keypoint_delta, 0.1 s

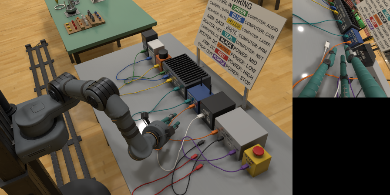R 11 895 818, 44 42 80, 20 -91 37, 31. Base. Camera 963, -8 67 74, 99 12 0

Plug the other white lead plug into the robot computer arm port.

R495508489471499514464499516 B500500500
